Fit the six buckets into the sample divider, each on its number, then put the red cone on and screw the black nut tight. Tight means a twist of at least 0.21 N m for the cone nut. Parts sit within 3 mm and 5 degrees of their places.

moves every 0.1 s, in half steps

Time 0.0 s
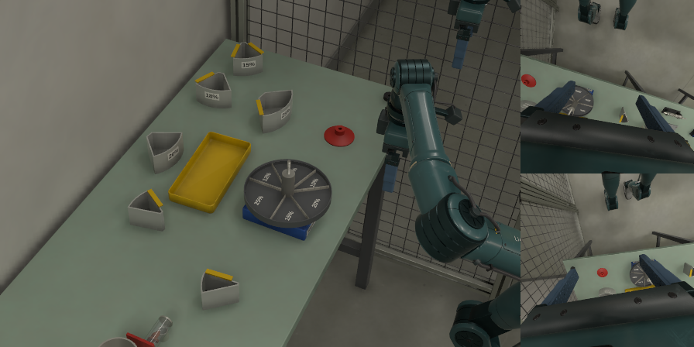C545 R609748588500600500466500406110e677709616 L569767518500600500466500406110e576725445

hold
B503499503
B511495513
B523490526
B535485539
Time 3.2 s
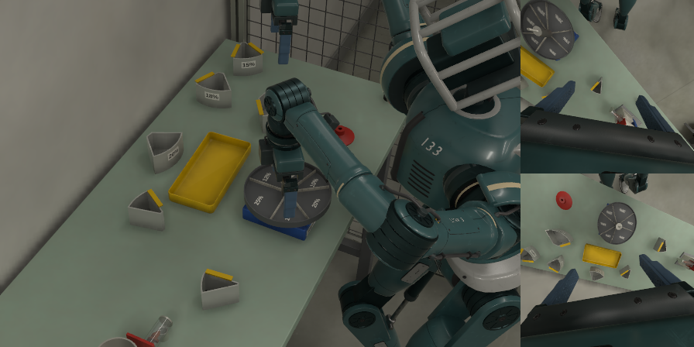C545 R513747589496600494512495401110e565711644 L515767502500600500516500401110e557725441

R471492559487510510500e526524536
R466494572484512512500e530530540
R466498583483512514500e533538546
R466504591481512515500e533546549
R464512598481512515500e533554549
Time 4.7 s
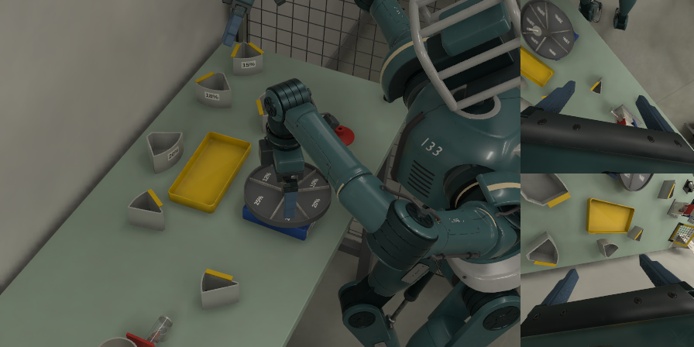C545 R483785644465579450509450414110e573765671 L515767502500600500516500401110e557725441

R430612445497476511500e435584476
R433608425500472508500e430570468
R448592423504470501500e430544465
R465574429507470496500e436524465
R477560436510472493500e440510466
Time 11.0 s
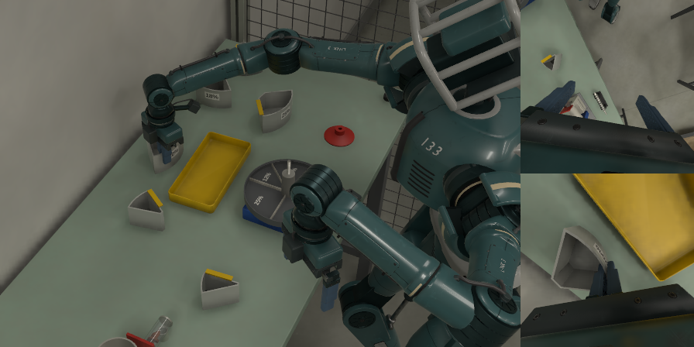C545 R446843601500600500564500423004e517772619 L525767451500600501548500412110e585738414

R500480500
R504456499
R523428489e512452541
R546414478500498500500e524442557
R569410464500496500500e530442563
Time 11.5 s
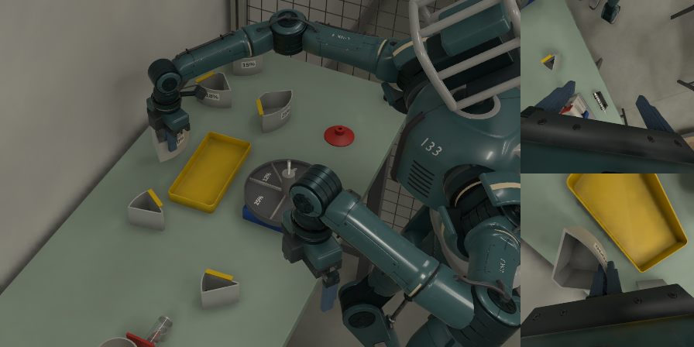C545 R452828598499600500565500424004e520764627 L525767451500600501548500412110e585738414

R586418456500494500500e533452560
R597426448500494500500e534456553
R600432448500494497500e532464542
R606436445500494497500e528468532
R606440445e524470524
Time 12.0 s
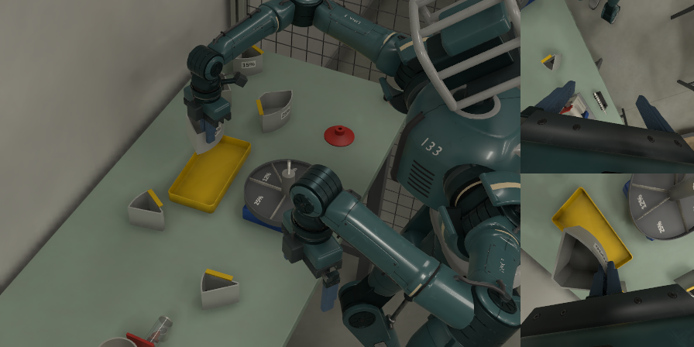C545 R478810585499600500569500427004e528753639 L525767451500600501548500412110e585738414

R609444443501496499500e519472517
R607446444500494497500e514470509
R610450441500494497500
R611452443499494499500
R613458441500494500500
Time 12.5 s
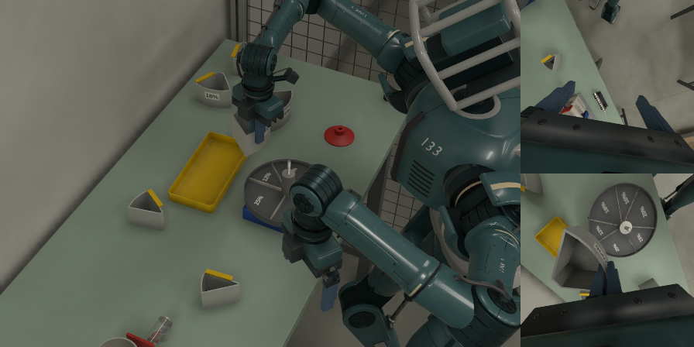C545 R506797571499600500572500430004e532746641 L525767451500600501548500412110e585738414

R614466440501494499500e493464473
R616480438501494499500e488464464
R614496440499494499500e485468459
R603524445499494499500
R584548455500494497500
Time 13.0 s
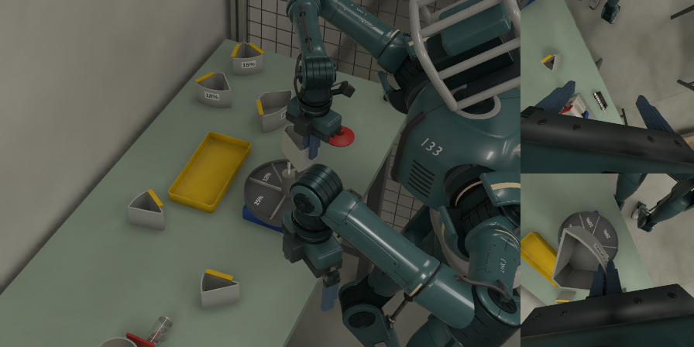C545 R534797556500600500575500434004e529738632 L525767451500600500548500412110e585738414

R559566469
R533568482
R514556492500500500500
R506538497
R501520499
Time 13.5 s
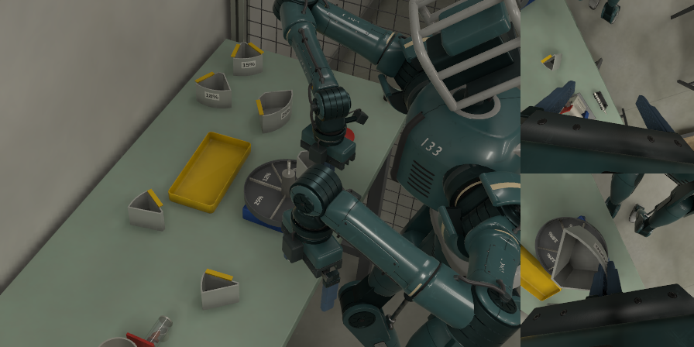C545 R541811553501600500576500435004e523743625 L525767451500600500548500412110e585738414

hold
hold
hold
R497504506
R494512508501500501500
R496528507e497510500
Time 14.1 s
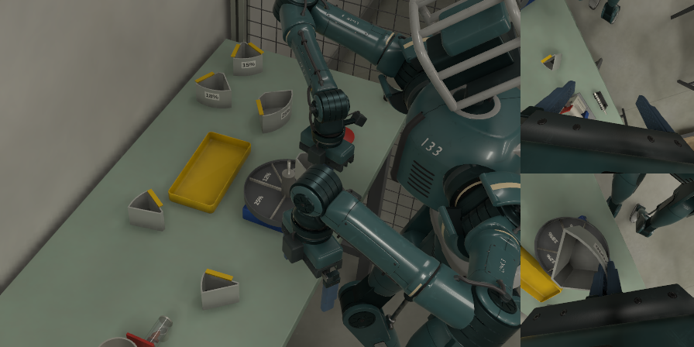C545 R540812554500600500576500435004e523744626 L525767451500600501548500412110e585738414

R497544503501500501500e492516494
R499558501e487528493
R500564500e486532491
R501552501e490526487
R500534500
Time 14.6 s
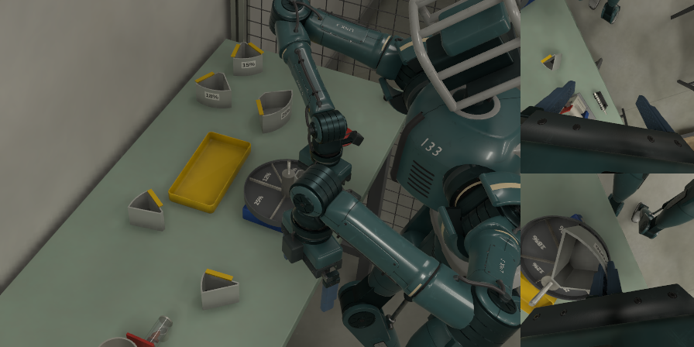C545 R540826554500600500576500435004e520751623 L525767451500600500548500412110e585738414

R500522500
R500518500
R500512500
hold
hold
R500500500
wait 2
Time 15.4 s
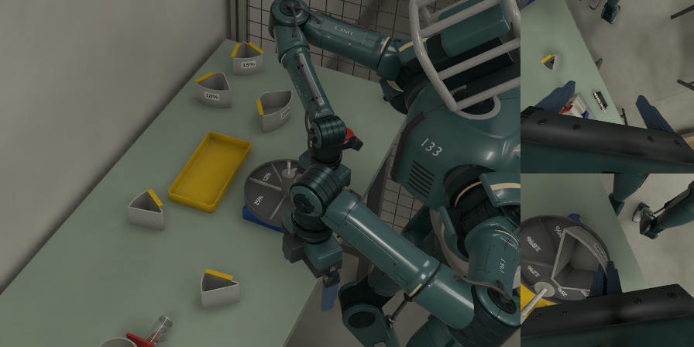C545 R540830554500600500576500435004e519753623 L525767451500600501548500412110e585738414

hold
hold
hold
hold
hold
R500498500500500500518
R500500500
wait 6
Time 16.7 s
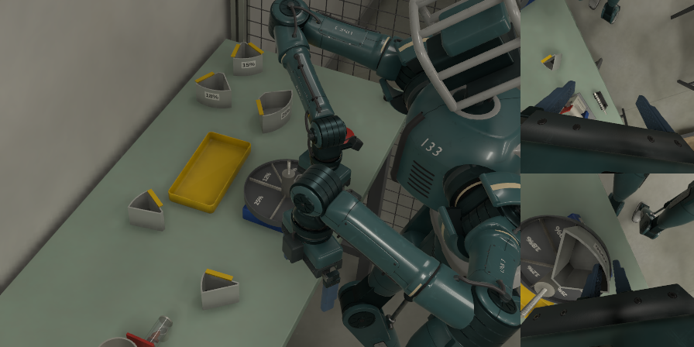C545 R540830554500600501576501435022e519753623 L525767451500600501548500412110e585738414

hold
hold
R500478500
R499456499
R494438494499502501500
R485434484499504501506
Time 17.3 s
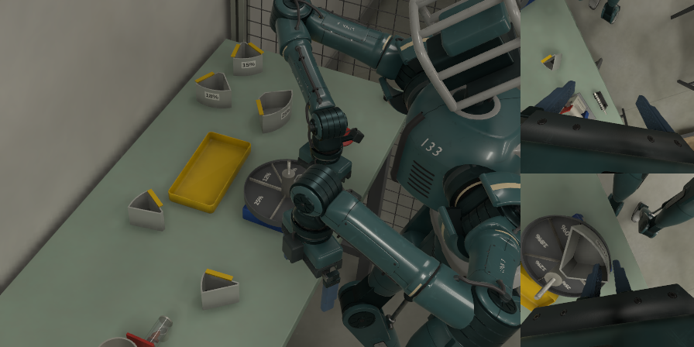C545 R539822554499600500576501435022e521749624 L525767451500600501548500412110e585738414

R456444457497512503500
R429464429494520506500e488480453
R408486411493526507500e480494436
R400500402491528508500e479502423
R396512398491528511500e479512415
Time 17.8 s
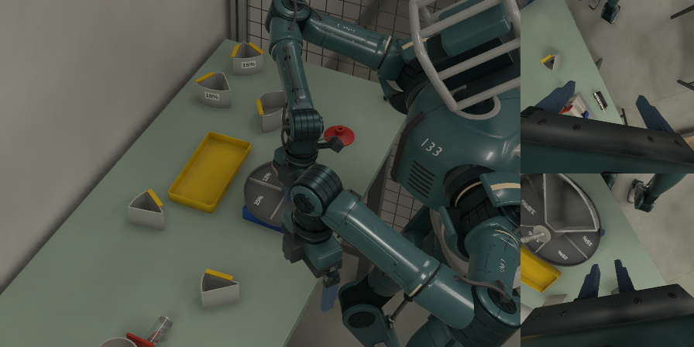C545 R521814536495600496563500422028e518745611 L525767451500600500548500412110e585738414

R394518399491528511500e482518412
R394522399493528513500e486522408
R397526402493528513500e492528402
R398532403493528513500e499532398
R401534409493528513500
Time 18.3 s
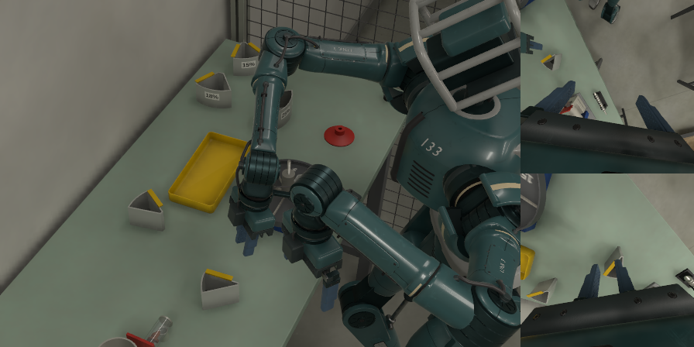C545 R497819512485599493544500410028e515752586 L525767451500600500548500412110e585738414

R415538421496524513500
R435542438497518511500
R457538461498510507500
R475532480499506504500
R490520493
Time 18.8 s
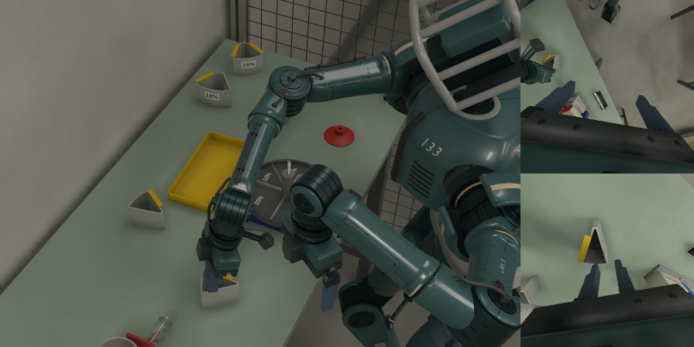C545 R480829496477597494528500404028e518761568 L525767451500600500548500412110e585738414

R497510497
hold
hold
R504506507
R507510510
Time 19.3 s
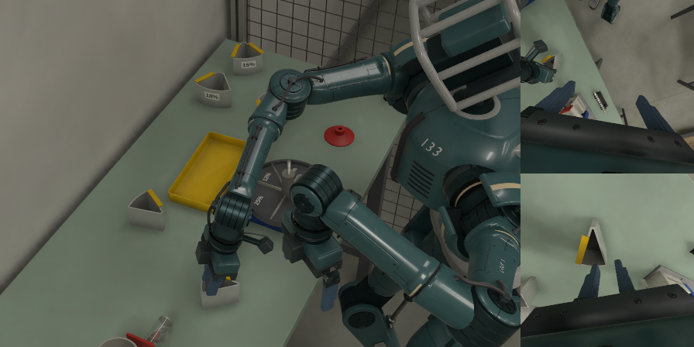C545 R480830496476597493528500404028e518762568 L525767451500600501548500412110e585738414

R506516509497498500500
R504522504
R500536503500500500500
R501546499e504518493
R501544499
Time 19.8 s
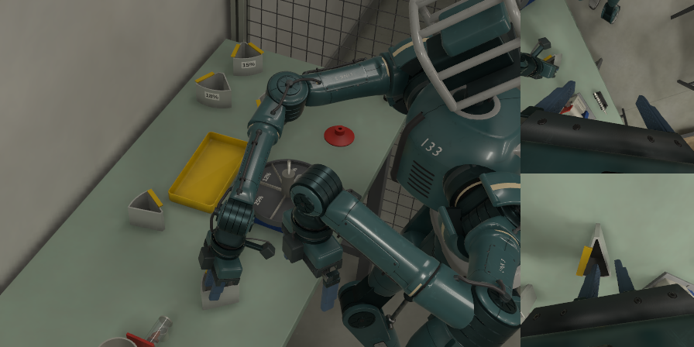C545 R481838497476597492529499404028e518765569 L525767451500600501548500412110e585738414

R500532500
R500518500
hold
hold
R500500500500500500473
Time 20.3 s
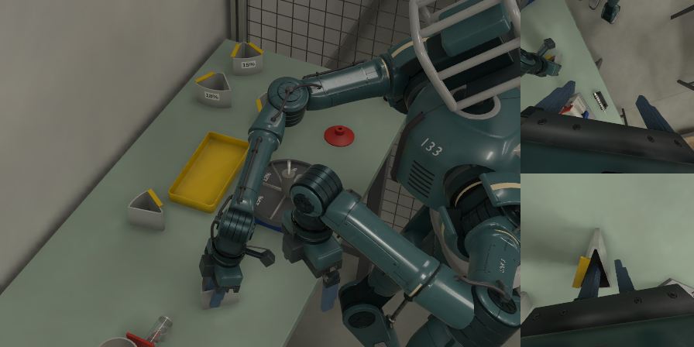C545 R481842497476597493528500404028e518768569 L525767451500600501548500412110e585738414

hold
hold
hold
hold
hold
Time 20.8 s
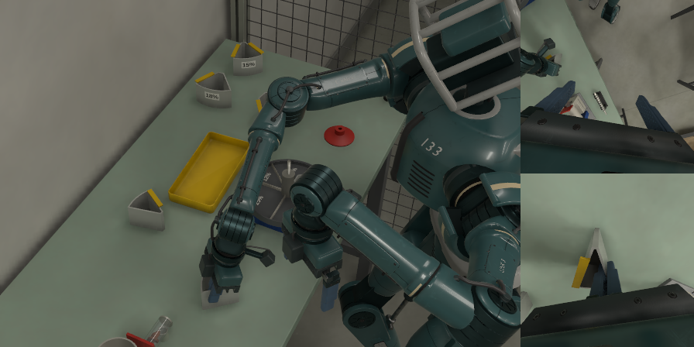C545 R481842497476597493528500404003e518768569 L525767451500600501548500412110e585738414

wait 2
R500480500
R503456503500496500500
R508434514500482500500
R517426526500468500500
R525424537500450500500e486450572
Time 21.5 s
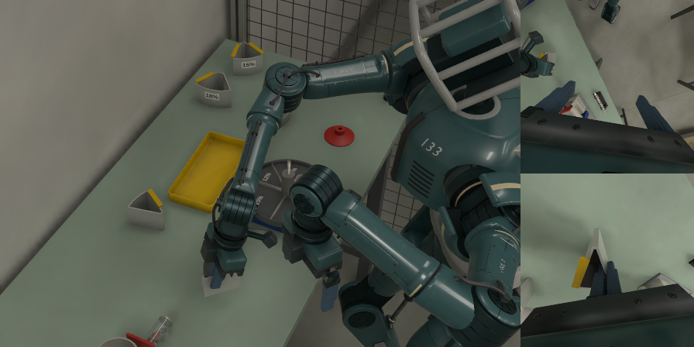C545 R482831500477597490540500408003e516761575 L525767451500600501548500412110e585738414

R533430546501438499500e490454582
R536436552501430499500e494462589
R539444554501428499500e498472585
R540448556501426499500
R541452557501424499500
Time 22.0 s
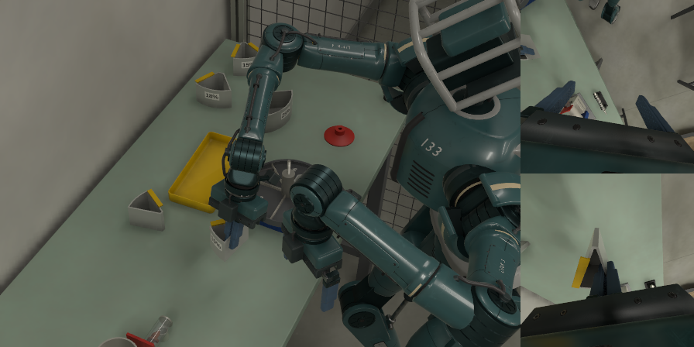C545 R492815513487597479585500447003e515752597 L525767451500600501548500412110e585738414

R541454557501424499500
R541456557500424500500
R543456559500422500500e513494562
R543458559501424499500e515492555
R543458562501424499500
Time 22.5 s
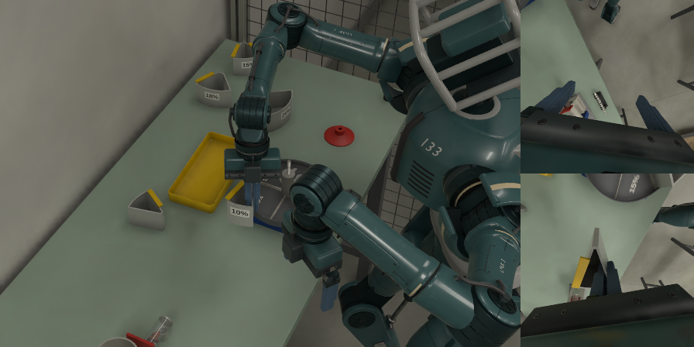C545 R501804526501597475600501506003e517751615 L525767451500600501548500412110e585738414

R543460562500424497500
R541462563500422497500
R541464563501422499500
R541464563500422500500e515496533
R541466563500422500500e516494534
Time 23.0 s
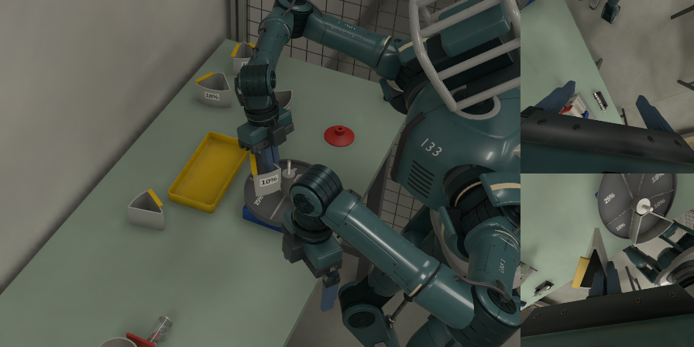C545 R512794543517597482574500568003e521751626 L525767451500600501548500412110e585739414

R541470566501420499500e514498529
R541474569501420499500e514502529
R540480567501422499500e514506529
R540482567499420499500e516502529
R540490567500420500500e522490532
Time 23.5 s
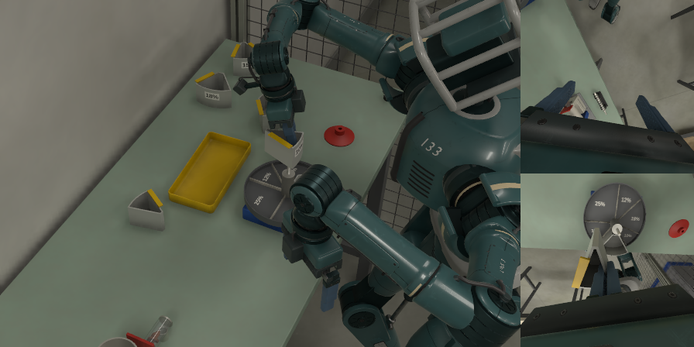C545 R523787562525597498505500600003e525752634 L525767451500600501548500412110e585738414

R538498569501420499500e529478536
R537514567501422499500e530484537
R534528564501424499500e530494540
R529552556500434500500e528508537
R525570546499444499500e522526534
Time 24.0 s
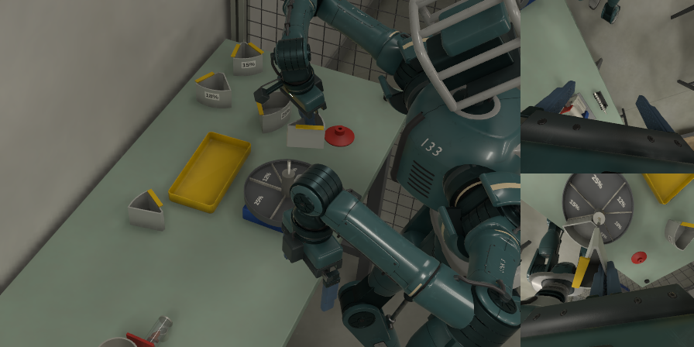C545 R532793578520597515442500581003e533749644 L525767451500600501548500412110e585738414

R518578530499462499500e512538524
R510574519500478500500e505534514
R504558507500490500500
R501540501500496500500
R500522500
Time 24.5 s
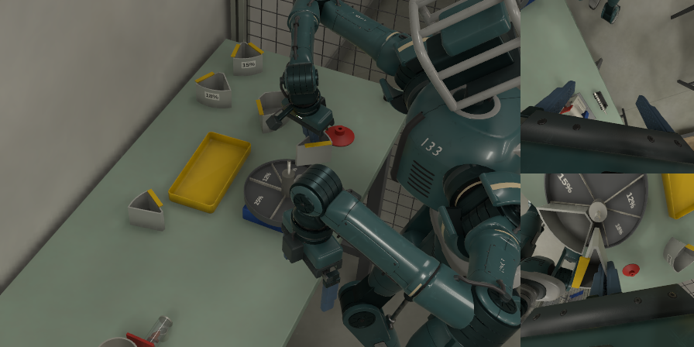C545 R535809583517597518426500568003e534757647 L525767451500600501548500412110e585738414

hold
hold
hold
R500522500
R501548501499500501500
